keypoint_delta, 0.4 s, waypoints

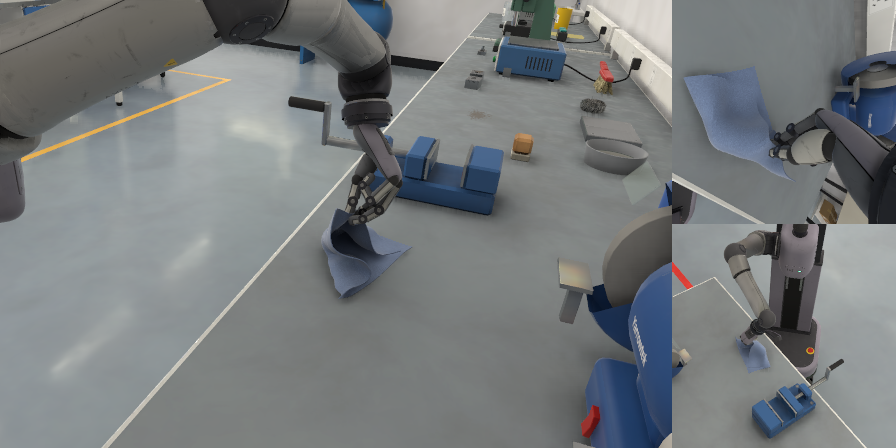R 50 317 663, -46 86 -23, 85 35 -40, 0, tips 12 34 105, 21 41 105, 5 44 108, -8 36 47. Camera 1197, 4 45 89, 100 -8 0

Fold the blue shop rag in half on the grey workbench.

R493511462520516534521515533t501515494i497492497m500489494r500499501
